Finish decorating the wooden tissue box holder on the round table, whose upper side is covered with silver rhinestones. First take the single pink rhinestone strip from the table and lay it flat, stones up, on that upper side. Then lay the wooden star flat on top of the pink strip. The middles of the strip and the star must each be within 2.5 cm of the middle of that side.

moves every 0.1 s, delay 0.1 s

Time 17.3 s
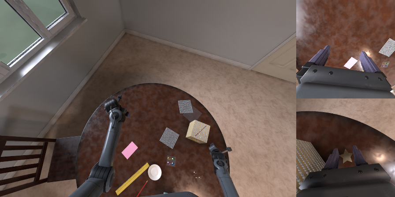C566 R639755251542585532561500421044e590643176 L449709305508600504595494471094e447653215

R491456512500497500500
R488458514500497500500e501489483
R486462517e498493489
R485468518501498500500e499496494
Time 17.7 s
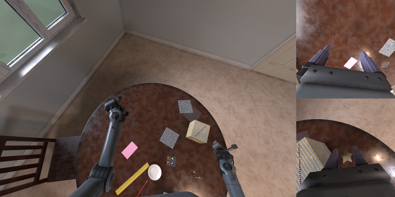C566 R635735256541585534564500423044e592637166 L449709305508600504595494471094e447653215

R488477515
R491485511500499500500
R495492507
hold
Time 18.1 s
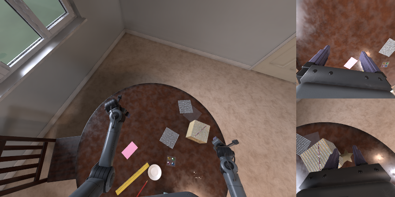C566 R629724262540585535565500424044e592635164 L449709305508600504595494471094e447652215

hold
hold
hold
R491501510500499500500
R481501521500498500500
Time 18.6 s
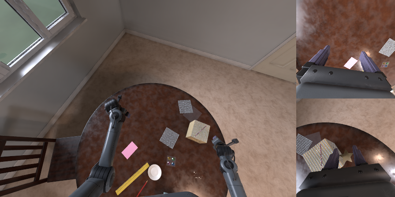C566 R629724263540585535566500424044e592635164 L449709305508600504595494471094e447653215

R472502532500497500500e497515521
R467505537500497500500e496518528
R468512537500497500500e496518531
R473517531500497499500e495515530
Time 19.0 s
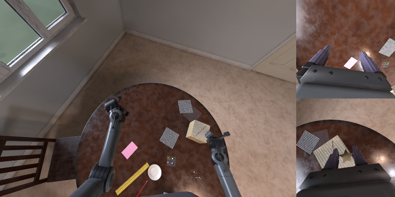C566 R618725275539585537568500427044e591641173 L449709305507600504595494471094e447653215

R483518519
R493517508500499500500
R499512501
R499507500
